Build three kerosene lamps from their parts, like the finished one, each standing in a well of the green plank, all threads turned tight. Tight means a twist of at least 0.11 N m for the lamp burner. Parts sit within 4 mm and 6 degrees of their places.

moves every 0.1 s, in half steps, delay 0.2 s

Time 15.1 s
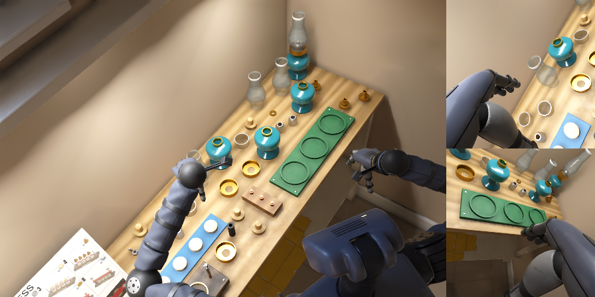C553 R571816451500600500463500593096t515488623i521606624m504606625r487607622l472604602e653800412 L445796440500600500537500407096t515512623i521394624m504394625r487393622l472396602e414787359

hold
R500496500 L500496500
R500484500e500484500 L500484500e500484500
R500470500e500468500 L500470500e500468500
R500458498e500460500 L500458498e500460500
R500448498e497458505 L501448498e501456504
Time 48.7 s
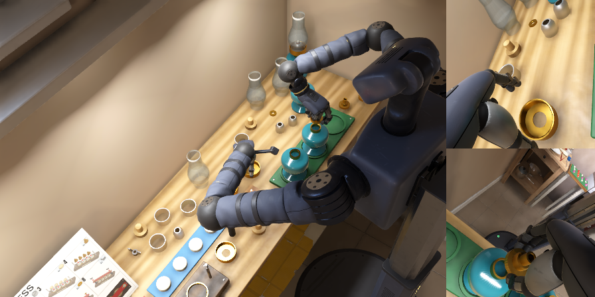C553 R546823520500600500590501455037t515521624i523573625m506574625r490543556l478542551e597758546 L484857501500600500503500400096t515512623i523394624m506394625r490460566l479461559e460781405

R500500500500484500500e487484497
R502502501500498500500
hold
R500502500
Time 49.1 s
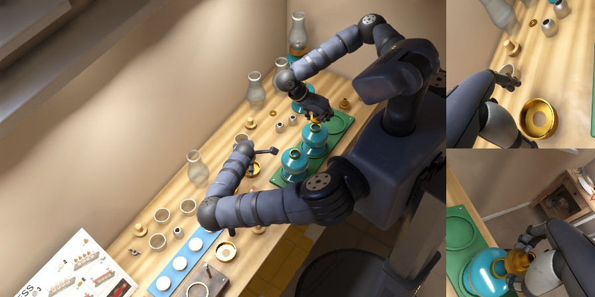C553 R546823520500600500599500485037t515521624i523573625m506574625r490543556l478542551e589749545 L484857501500600500503500400096t515512623i523394624m506394625r490460566l479461559e460781405

R499514502
R497528505502500500500
R499534504
R500532502
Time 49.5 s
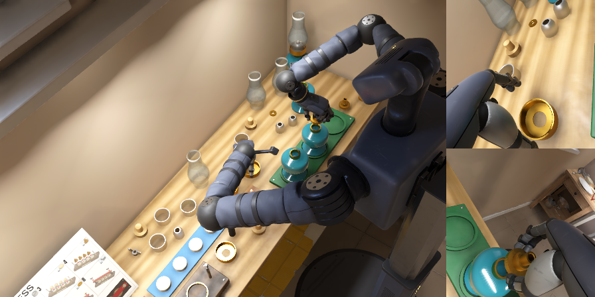C553 R546826521501600500599500485037t515521624i523573625m506574625r490543556l478542551e589750545 L484857501500600500503500400096t515512623i523394624m506394625r490460566l479461559e460781405

R500526500
R500522500
R500516500
R500514500
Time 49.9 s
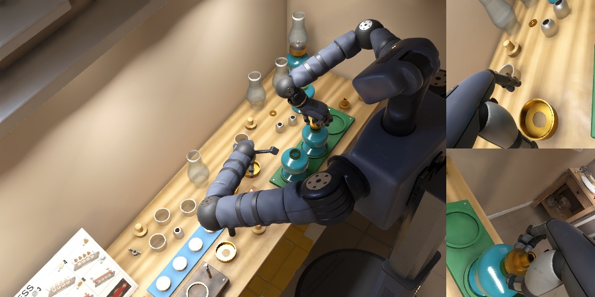C553 R546832521501600501599499485037t515521624i523573625m506574625r490543556l478542551e588754544 L484857501500600500503500400096t515512623i523394624m506394625r490460566l479461559e460781405

hold
hold
hold
R500506500500544502500
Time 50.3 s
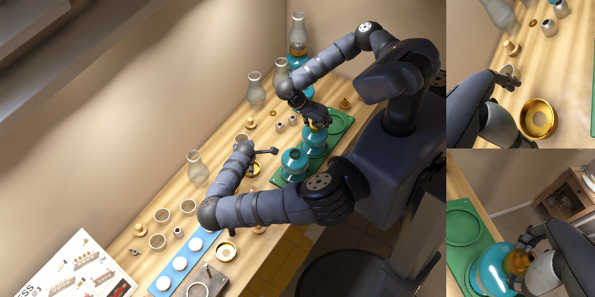C553 R546834521501600501599500485037t515521624i523572625m506574625r490543556l478542551e587755544 L484857501500600501503501400096t515512623i523394624m506394625r490460566l479461559e460781405

R502506500500590502500e540512511
R500504502500606502500
R500506500500606500500t500516497
R500506500499606502500e573510514
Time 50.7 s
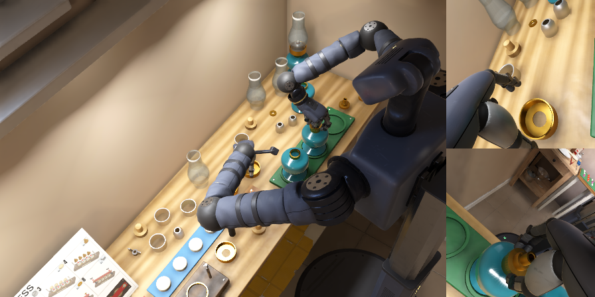C553 R546834521500600502584501446037t515521624i523573625m506574625r490543556l478542551e592757545 L484857501500600500503500400096t515512623i523394624m506394625r490460566l479461559e460781405

R500504502499606502500
R499504502500606502500
R499504502500606502500e593498503
R499504502500608502500
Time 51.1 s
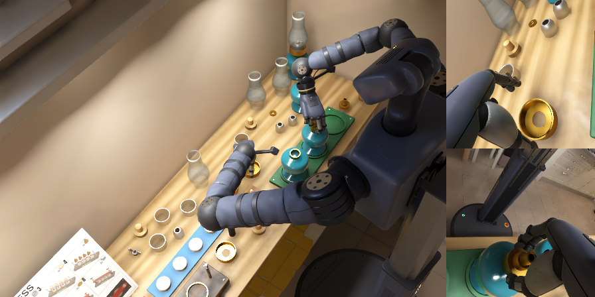C553 R547834521501600501519501402037t515522624i523573625m506574625r490543556l478542551e608758548 L484857501500600500503500400096t515512623i523394624m506394625r490460566l479461559e460781405

R497504503500606502500
R497504503500594502500e572486491
R499506504500584502500e552472494
R499506504500578502500
